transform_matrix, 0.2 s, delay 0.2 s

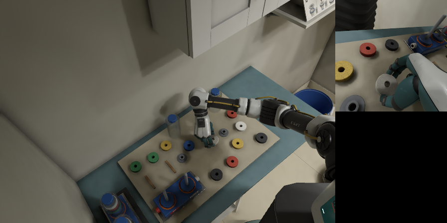R 319 -450 909, -30 4 -95, 14 99 0, 43, tips 15 15 124, 23 72 125, 6 73 124, -10 40 63, -21 39 57. Base. Camera 372 165 1965, 12 -59 -80, -99 -5 -12
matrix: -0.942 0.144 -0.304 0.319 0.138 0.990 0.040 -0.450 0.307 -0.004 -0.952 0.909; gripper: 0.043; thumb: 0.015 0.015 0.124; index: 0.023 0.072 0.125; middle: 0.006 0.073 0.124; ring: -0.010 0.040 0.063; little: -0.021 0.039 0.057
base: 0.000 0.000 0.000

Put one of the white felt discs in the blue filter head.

matrix: -0.896 0.336 -0.291 0.385 0.320 0.942 0.101 -0.395 0.308 -0.003 -0.951 0.959; gripper: 0.028; thumb: 0.016 0.029 0.122; index: 0.022 0.064 0.124; middle: 0.006 0.066 0.124; ring: -0.010 0.041 0.058; little: -0.021 0.040 0.053
